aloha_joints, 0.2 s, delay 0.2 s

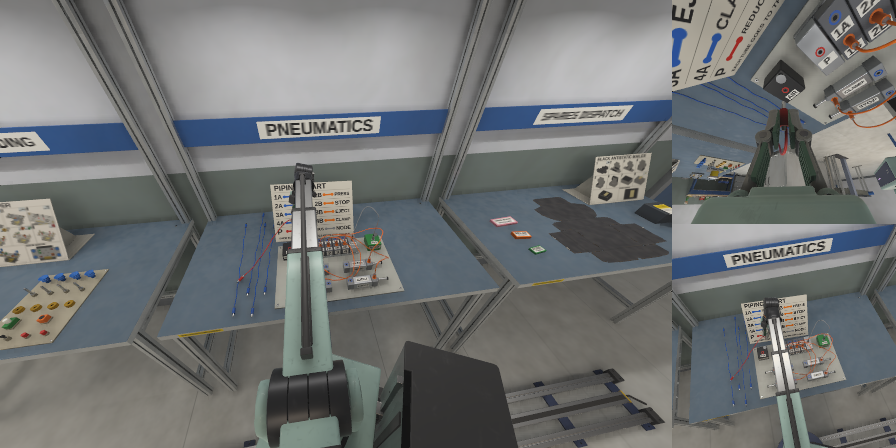R joints 68 95 155 155 15 -108 -132, 373 -638 191, 14 32 -94, -92 39 -1, 10. Torso joints 712. Base. Camera -23 88 852, 20 -74 -65, -96 -27 0
[1.182, 1.651, 0.155, 0.155, 0.267, -1.890, -2.295, 0.11, 0.712, 0.000, 0.000, 0.000]

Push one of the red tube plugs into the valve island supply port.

[1.341, 1.531, 0.154, 0.154, 0.463, -1.927, -2.237, 0.06, 0.712, 0.000, 0.000, 0.000]
